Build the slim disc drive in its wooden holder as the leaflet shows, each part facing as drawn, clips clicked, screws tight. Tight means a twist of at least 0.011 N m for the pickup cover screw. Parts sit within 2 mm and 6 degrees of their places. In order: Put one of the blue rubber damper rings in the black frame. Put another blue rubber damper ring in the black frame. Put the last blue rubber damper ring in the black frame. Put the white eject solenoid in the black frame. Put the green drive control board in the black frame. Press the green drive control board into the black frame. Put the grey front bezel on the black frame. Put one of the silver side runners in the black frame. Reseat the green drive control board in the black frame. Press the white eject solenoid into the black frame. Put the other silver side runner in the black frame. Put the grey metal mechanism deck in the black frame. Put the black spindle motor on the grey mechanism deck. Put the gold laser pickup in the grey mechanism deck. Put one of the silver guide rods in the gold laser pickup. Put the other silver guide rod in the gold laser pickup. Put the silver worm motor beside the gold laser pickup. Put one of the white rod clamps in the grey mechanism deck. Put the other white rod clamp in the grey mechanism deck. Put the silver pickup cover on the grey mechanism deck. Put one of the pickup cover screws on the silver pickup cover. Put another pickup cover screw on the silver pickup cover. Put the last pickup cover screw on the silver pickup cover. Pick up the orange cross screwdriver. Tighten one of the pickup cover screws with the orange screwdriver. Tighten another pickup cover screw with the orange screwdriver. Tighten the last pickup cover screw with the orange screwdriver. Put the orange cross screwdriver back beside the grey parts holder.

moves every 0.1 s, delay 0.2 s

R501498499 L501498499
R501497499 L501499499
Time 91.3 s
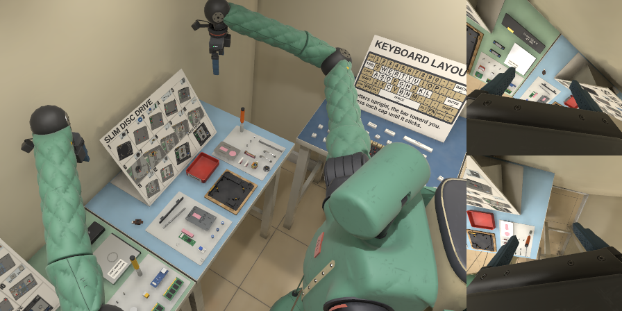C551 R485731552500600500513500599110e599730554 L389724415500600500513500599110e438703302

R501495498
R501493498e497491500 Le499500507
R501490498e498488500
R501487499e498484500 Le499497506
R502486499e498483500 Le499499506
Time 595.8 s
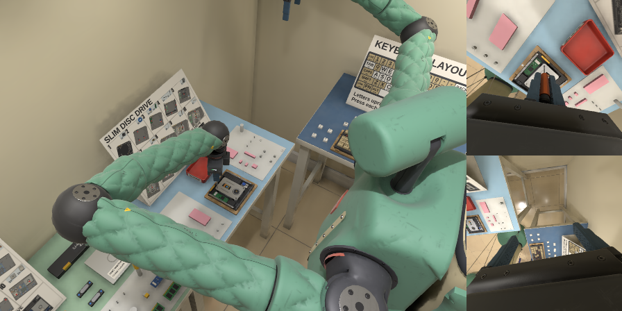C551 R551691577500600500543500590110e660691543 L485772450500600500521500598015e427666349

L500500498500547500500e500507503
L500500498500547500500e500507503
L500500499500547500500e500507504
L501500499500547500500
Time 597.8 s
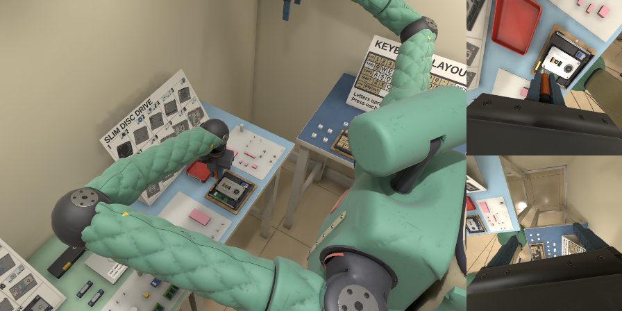C551 R551691577500600500543500590110e660691543 L485771450500600500599500483015e426669348

L501498499500449500500e502499506
L500498499500449500500e501501505
L500500499500447500500e502501506
L500499499500448500500
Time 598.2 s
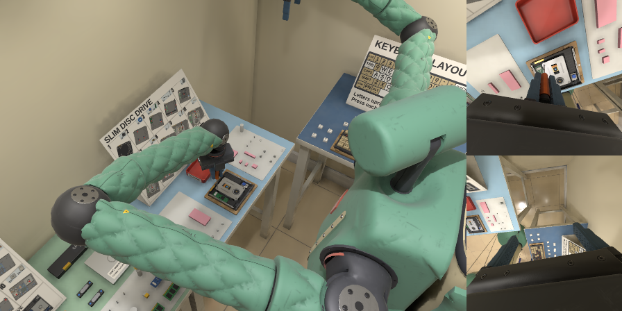C551 R551691577500600500543500590110e660691543 L485771450500600500584500554015e427667349

L501499499500448500500
L501498499501449500500
L501498499501448501500e502498506
L500498499500447500500e503496508
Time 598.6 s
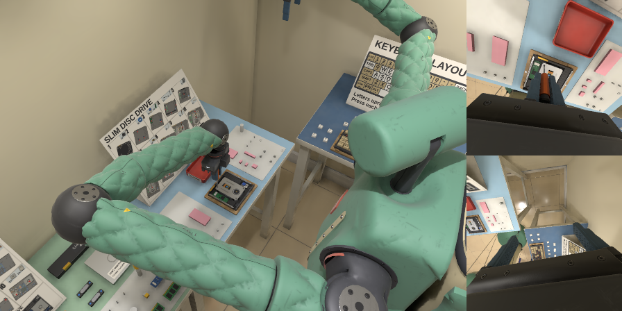C551 R551691577500600500543500590110e660691543 L485771450500600500525500597015e427666349

L501498499500448500500e503497508
L501499499500447500500e502500506
L501499498500448500500e502500506
L500498498500447500500e502499505
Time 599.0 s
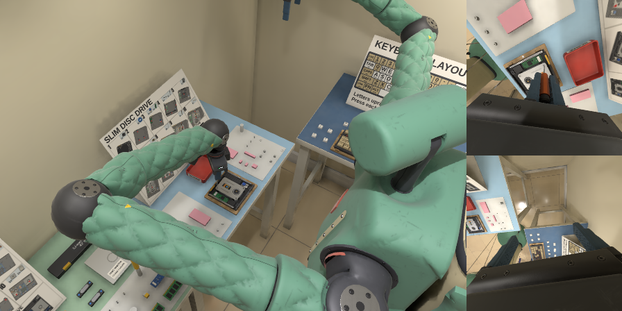C551 R551691577500600500543500590110e660691543 L485771450500600500451500587015e428663350

L500499498500448500500e503499506
L501499499500448500500e503499506
L501498499500447500500e503498507
L500498499500448500500e502498507
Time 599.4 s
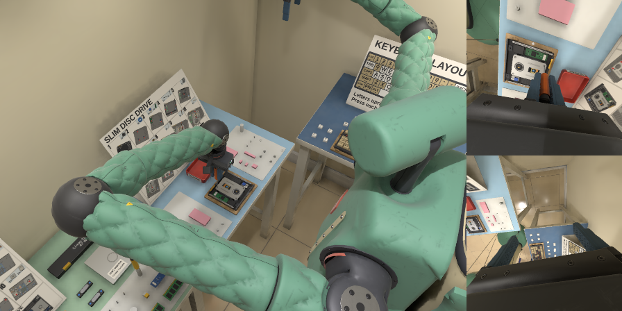C551 R551691577500600500543500590110e660691543 L485771450500600500404500529015e429661350

L500499499500447500500e503498507
L500499498500448501500
L500499498500449501500
L500497499500448500500
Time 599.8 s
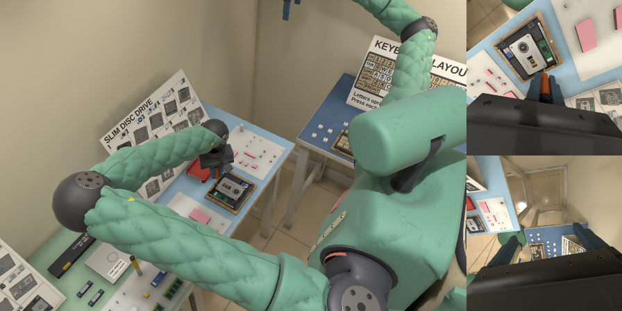C551 R551691577500600500543500590110e660691543 L485771450500600500410500455015e430658351

L501498499500451500500e503497507
L501499499500463500500e503497508
L501500499500478500500e502500507
L501501498500490500500
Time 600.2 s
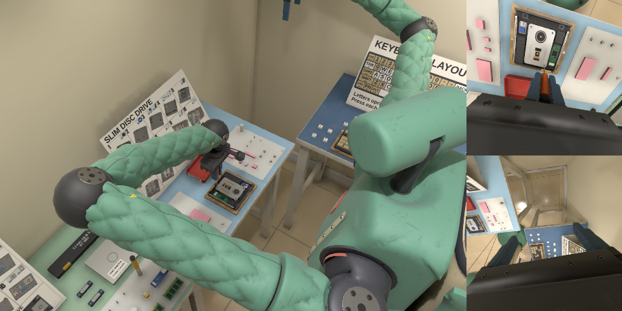C551 R551691577500600500543500590110e660691543 L485771450500600500458500409015e431655352

L501501498
L500501499
L500502499
hold
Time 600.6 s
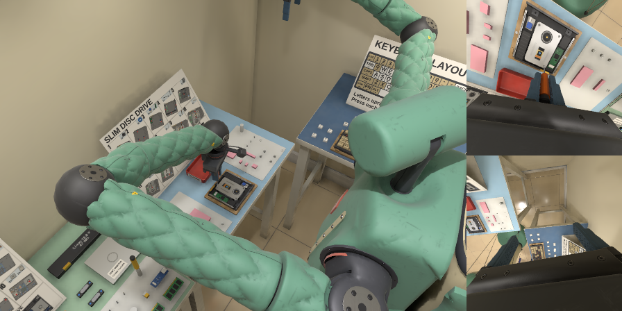C551 R551691577500600500543500590110e660691543 L485772450500600500466500406015e431655353

hold
L501501498500506500500
L500501498500513500500
L500501498501522500500
L500501498500530500500
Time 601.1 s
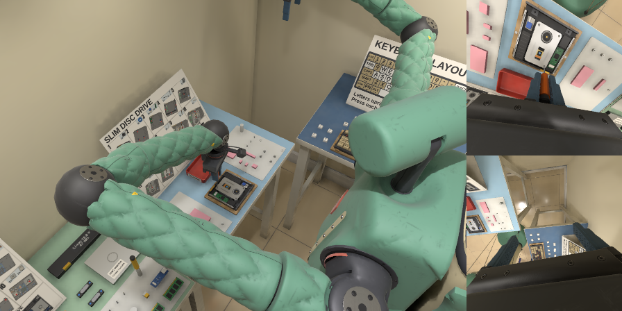C551 R551691577500600500543500590110e660691543 L485772450500600500461500408015e431656353

L501500498500539500500e499509504
L500500498500546500500e499509503
L501500498500549500500e498510502
L501500498500548500500e498512502
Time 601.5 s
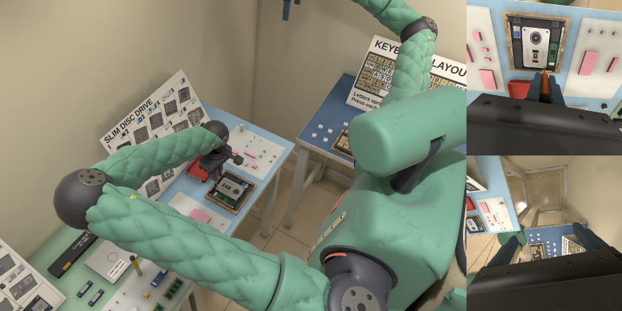C551 R551691577500600500543500590110e660691543 L485772450500600500423500436015e430658352

L500500498500549500500e498511503
L500500498500550499500e498512502
L500500499500550500500e498511502
L500500499500549500500e499511504
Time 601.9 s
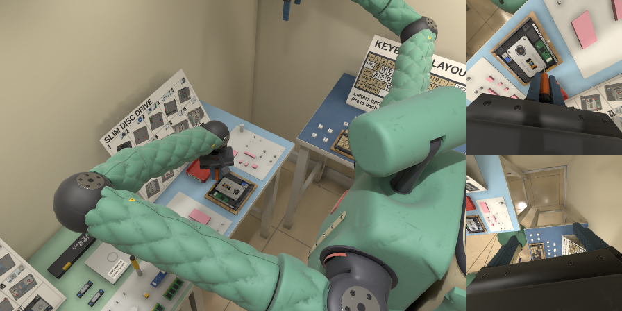C551 R551691577500600500543500590110e660691543 L485772450500600500400500501015e429660351

L500500499500549500500e499510504
L500500499500549500500e499509503
L501500499500549501500e499509504
L501500499500549500500e499509504
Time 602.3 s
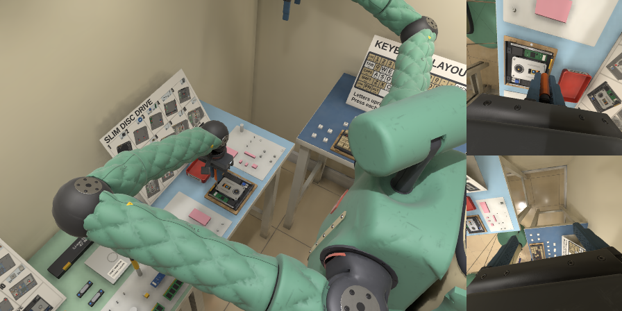C551 R551691577500600500543500590110e660691543 L485772450500600500425500567015e428663350

L500500499500549500500e499509504
L500500499500548500500e499509503
L501500499501548500500e500508503
L501500499501550500500
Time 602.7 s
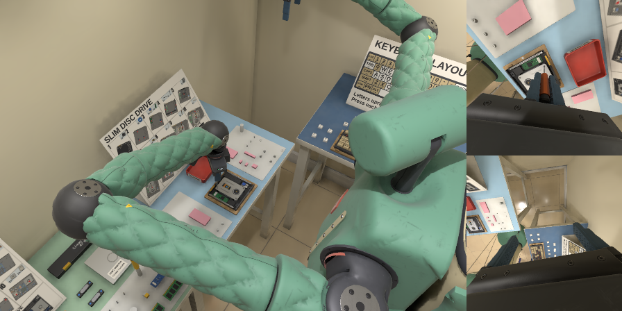C551 R551691577500600500543500590110e660691543 L485772450500600500487500599015e428664350

L501500499500550500500
L501500499500549500500
L501500499500549500500e500507504
L501500499501550500500e500505503
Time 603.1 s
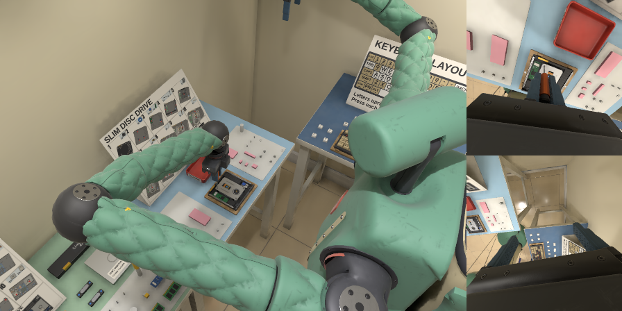C551 R551691577500600500543500590110e660691543 L485772450500600500555501584015e427666349

L500500499500549500500e500506504
L500500498500548500500e499508502
L500499498500548500500e499508502
L500499498500547500500e499507502
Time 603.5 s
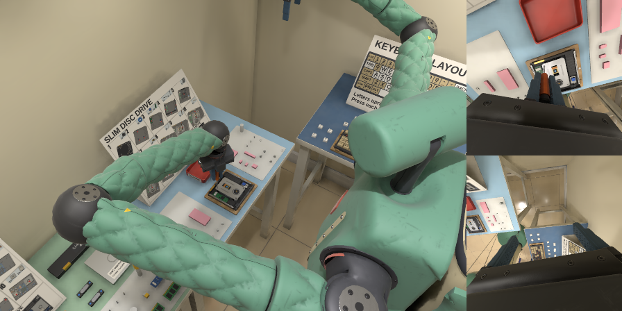C551 R551691577500600500543500590110e660691543 L485772450500600500596500527015e427667349

L500499499500538500500e500505504
L500499499500525500500
L500499499500512500500
L500499499500504500500
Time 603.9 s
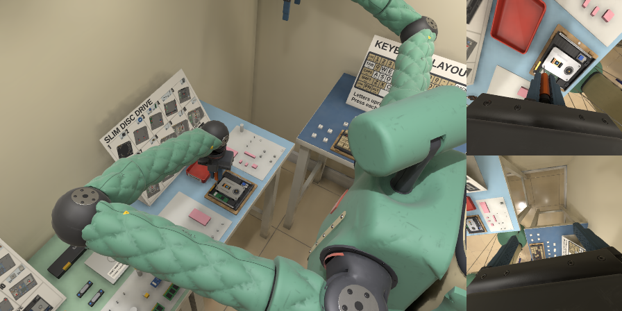C551 R551691577500600500543500590110e660691543 L485772450500600500595500468015e427668349

hold
hold
L501496498
L501494498501499501500
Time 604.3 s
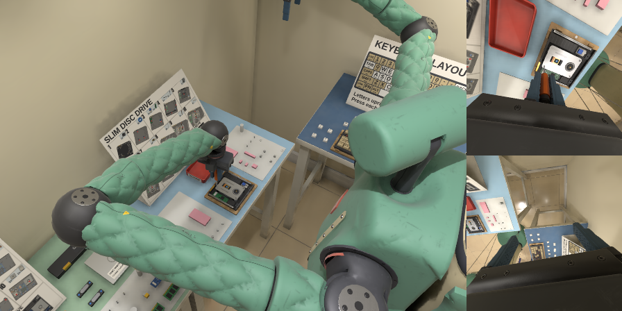C551 R551691577500600500543500590110e660691543 L485772450501600500592499462015e427668348

L501494498500494501500
L501497499500486500500
L500498499500471500500
L500498499500457500500e502500505
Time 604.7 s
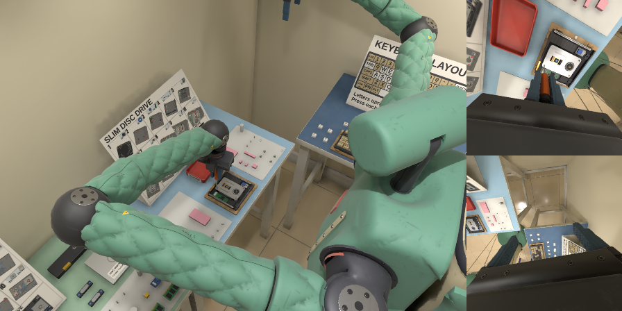C551 R551691577500600500543500590110e660691543 L485771450500600500594500465015e427667348

L500498499500450500500e502498506
L501498499500448500500e502499506
L501498499501447500500e502499505
L501499498501449500500e502501505
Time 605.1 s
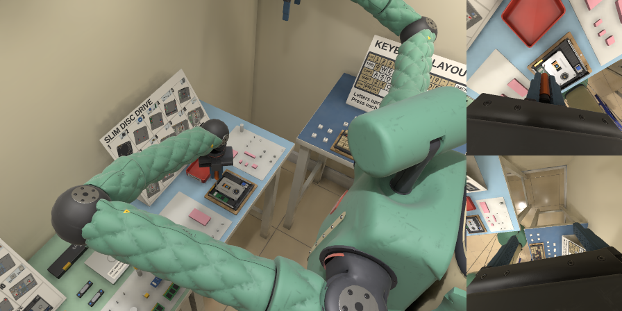C551 R551691577500600500543500590110e660691543 L485771450500600500598500519015e427666349

L500498499500448500500e501500505
L500499499500447500500e502500506
L500500499500447500500e502500506
L501499498500448500500e502500505
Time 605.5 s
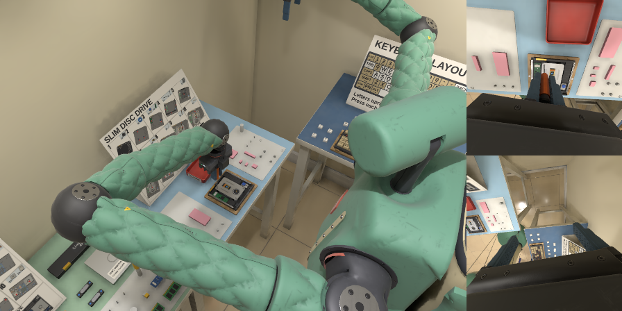C551 R551691577500600500543500590110e660691543 L485771450500600500550500587015e428664349

L501498499500448500500e502499506
L501499499500447500500e502499506
L500498499501448500500e502498506
L500498499501447500500e502498506
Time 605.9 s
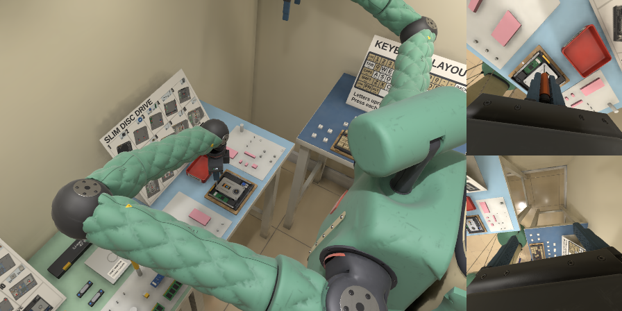C551 R551691577500600500543500590110e660691543 L485771450500600500478500598015e429662350

L501498499500448500500e503499507
L501499499500447500500e503499507
L500499498500448500500e503499507
L500498498500448500500e503497507
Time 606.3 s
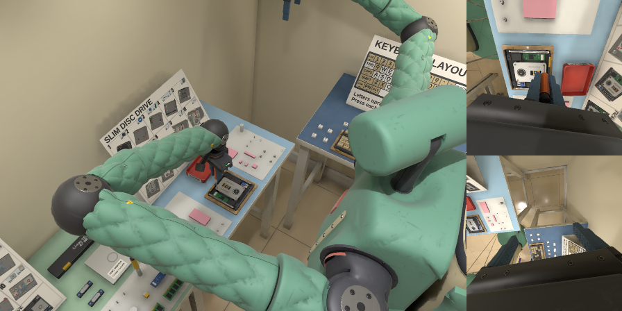C551 R551691577500600500543500590110e660691543 L485771450500600500416500555015e429660351

L500499498500447500500e503497507
L500498499500448500500e504497508
L500498499500448500500
L501499499500447500500
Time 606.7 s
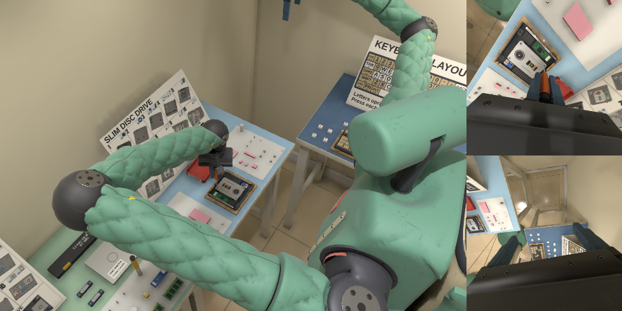C551 R551691577500600500543500590110e660691543 L485771450500600500402500483015e430656352

L501499498500448500500
L501499499500451500500e505495509
L501498499500463500500
L501499499500477501500
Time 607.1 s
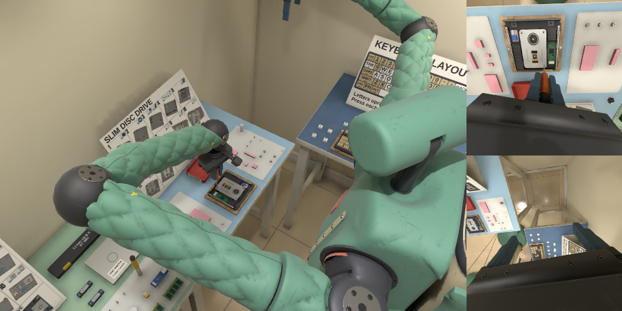C551 R551691577500600500543500590110e660691543 L485771450501600500440500420015e432654353

L500500498500490500500
L500501499500497500500
L500502499
L501502499
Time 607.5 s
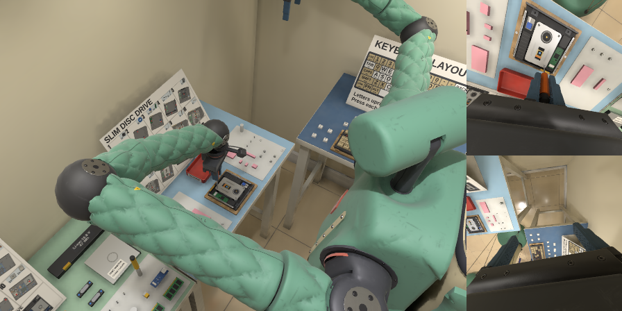C551 R551691577500600500543500590110e660691543 L485771450500600500466500406015e432652354

L501503498
hold
hold
hold
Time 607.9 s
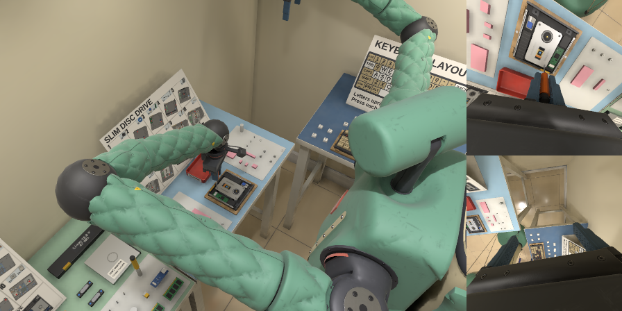C551 R551691577500600500543500590110e660691543 L485771450500600500466500406015e432652354

L500500498
L500498498
L501497498
hold
L501499498
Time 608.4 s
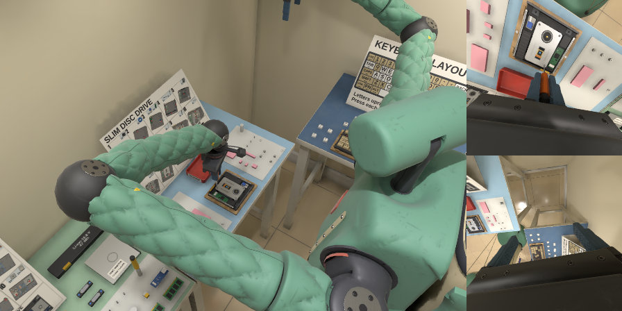C551 R551691577500600500543500590110e660691543 L485771450500600500466500406015e432652353

L500501499500501500500
L500502499500506500500
L500501499500512500500
L500502499500521500500
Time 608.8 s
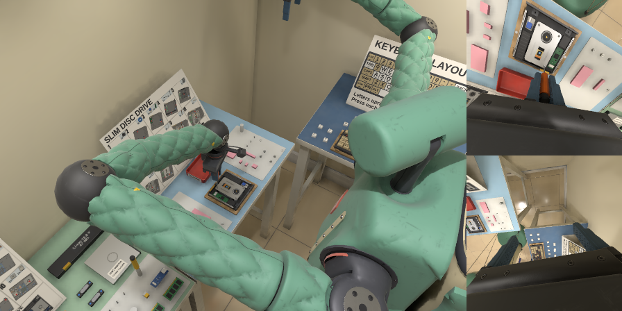C551 R551691577500600500543500590110e660691543 L485771450500600500465500406015e432653354

L500500498500530500500
L500500498501540500500e498510502
L500500498501546500500e498510503
L500500499500548500500e498511504
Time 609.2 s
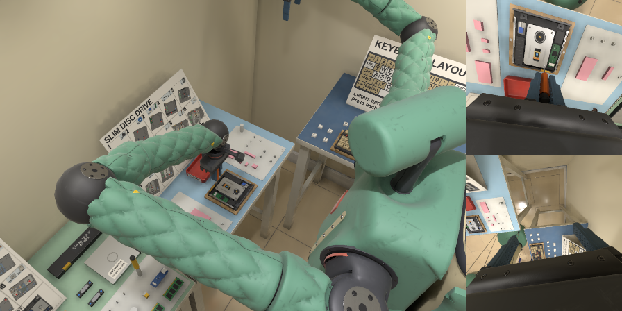C551 R551691577500600500543500590110e660691543 L485772450500600500435500424015e431655352

L500500499500549501500
L501500499500549501500
L501500499500549500500
L500500499500549500500e498511502
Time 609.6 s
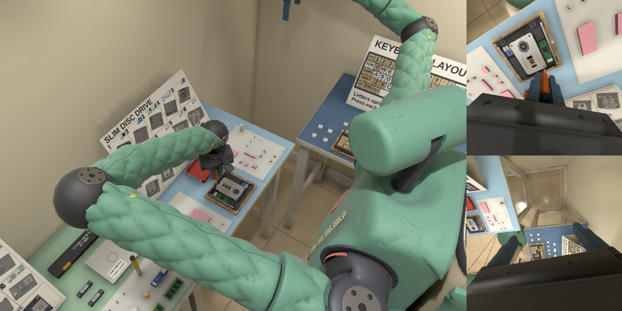C551 R551691577500600500543500590110e660691543 L485772450500600500401500484015e430658352

L500500498500549499500e499510502
L500500498500549500500e498510502
L501500498500549500500e498511503
L501500498500550500500e499510503
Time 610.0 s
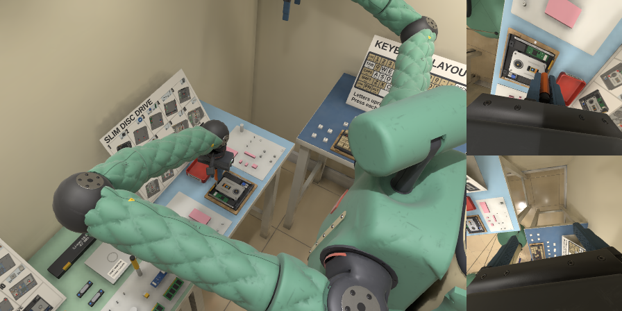C551 R551691577500600500543500590110e660691543 L485772450500600500414500552015e429660351

L501500498500549500500e499510503
L500500498500549500500e499510503
L500500499499549500500e499510504
L500500499499550500500e499510504
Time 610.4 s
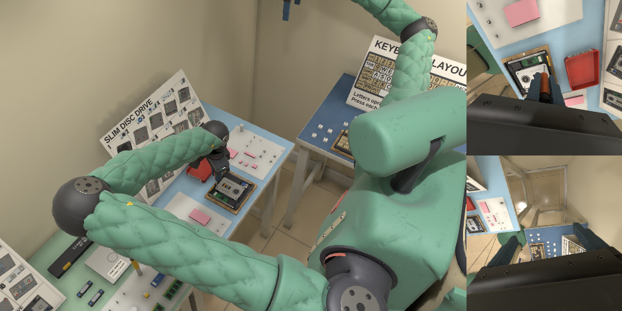C551 R551691577500600500543500590110e660691543 L485772450500600500469499595015e428662350

L501500499500549500500e500509504
L501500499500550500500e499508504
L501500499500549500500e499509504
L501500499500550500500e499509504
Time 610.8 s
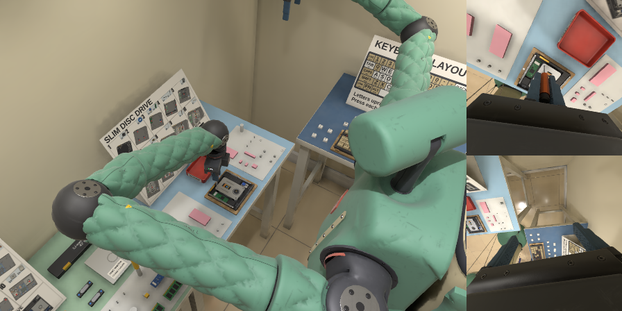C551 R551691577500600500543500590110e660691543 L485772450500600500539500592015e428664350

L501500499500548500500e500508503
L501500499500548500500e500508503
L500500498500549500500e499508503
L500500498500550500500e499508503
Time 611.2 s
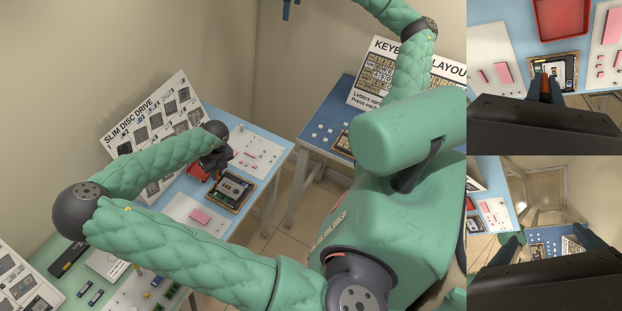C551 R551691577500600500543500590110e659691543 L485772450500600500589500545015e428666349

L500500498500547500500e499508503
L501500498500536500500e500507503
L501500498500524500500e500506504
L501500498500513500500e500505504
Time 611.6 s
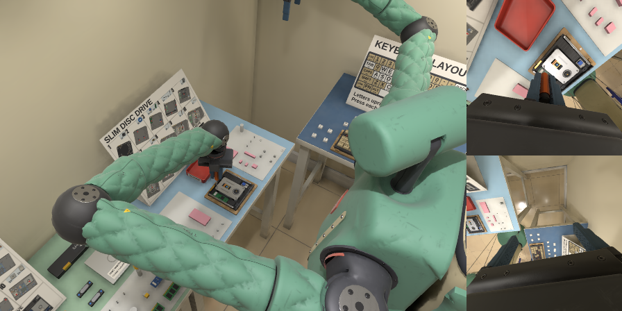C551 R551691577500600500543500590110e660691543 L485772450500600500597500477015e427667349

hold
hold
hold
L501497499
